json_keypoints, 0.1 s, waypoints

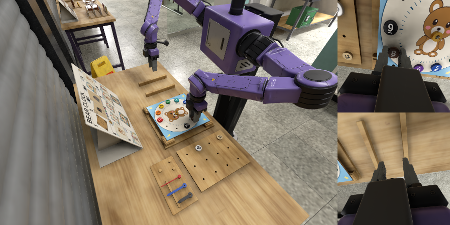R 458 -107 134, 0 0 -100, 17 -99 0, 40. L 363 284 62, 0 0 -100, 16 -99 0, 26. Base. Camera 637 738 646, -21 -65 -73, -95 32 -2
{"right": {"points": [458.1, -107.1, 253.8, 453.5, -77.5, 133.8, 463.4, -136.7, 133.8]}, "left": {"points": [362.8, 284.0, 182.4, 367.1, 260.9, 62.4, 359.5, 306.4, 62.3]}, "base": [0.0, 0.0, 0.000]}

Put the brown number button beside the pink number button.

{"right": {"points": [458.7, -108.4, 253.7, 453.6, -78.1, 133.9, 463.5, -137.2, 133.5]}, "left": {"points": [363.8, 285.7, 177.9, 366.5, 267.2, 58.0, 360.8, 303.5, 57.9]}, "base": [0.4, -0.1, -0.001]}
